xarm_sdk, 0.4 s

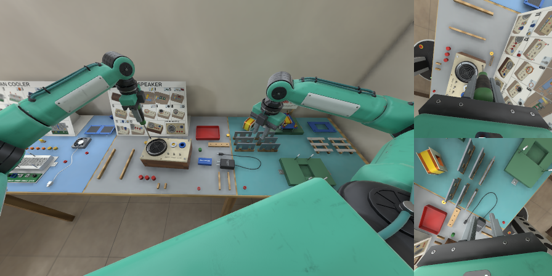R 424 -373 188, -1 0 -100, -94 -34 0, 30. L 664 85 223, 0 4 -100, 97 -24 -1, 29. Base. Head -20 49. Camera 128 -28 612, 62 -23 -75, -34 -94 0
right.set_servo_cartesian([424.2, -373.2, 187.8, 179.8, 0.3, -70.2])
right.set_gripper_position(231)
left.set_servo_cartesian([664.1, 85.2, 222.7, -179.6, -2.4, 76.1])
left.set_gripper_position(222)
base.move(0.0, 0.0, 0.0)
head.move(-20.1, 48.7)

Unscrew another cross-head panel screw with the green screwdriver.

right.set_servo_cartesian([424.2, -373.4, 187.9, 179.8, 0.3, -70.2])
left.set_servo_cartesian([665.3, 84.1, 233.4, -179.6, -2.2, 47.7])
left.set_gripper_position(0)
base.move(0.0, -0.3, 0.0)
head.move(-20.2, 48.7)
